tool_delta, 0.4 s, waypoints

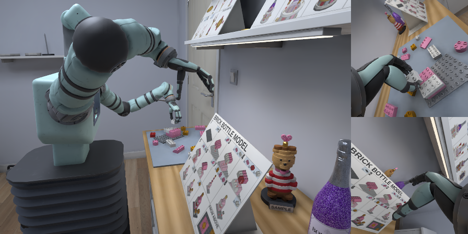R 54 120 643, 21 95 -23, 97 -23 -7, 81, tips 13 -10 103, 18 89 104, 3 89 105. L -11 397 1241, -1 100 -3, -64 2 77, 27, tips 13 -17 104, 18 -57 105, 3 -58 105. Base. Camera 504, 0 29 96, 100 2 0

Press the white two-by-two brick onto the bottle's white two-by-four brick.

R500500500t500500500 L495521522499500500486t500496499i500503499m500502499
